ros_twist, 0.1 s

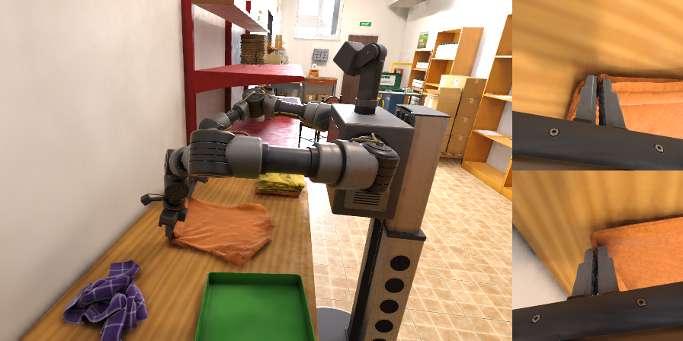R 670 -135 854, 28 21 -94, -96 3 -28, 4. L 643 138 843, 24 -21 -95, 1 -98 21, 6. Base. Camera 270 978 1414, 10 -93 -36, -99 -12 4

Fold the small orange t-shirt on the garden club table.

right_twist: {linear: {x: 0.079, y: 0.005, z: -0.080}, angular: {x: -0.01, y: -0.09, z: -0.01}}
right_gripper: {position: 0.000}
left_twist: {linear: {x: 0.056, y: -0.003, z: -0.051}, angular: {x: 0.00, y: -0.03, z: 0.01}}
left_gripper: {position: 0.007}
cmd_vel: {linear: {x: 0.000, y: 0.000}, angular: {z: 0.00}}
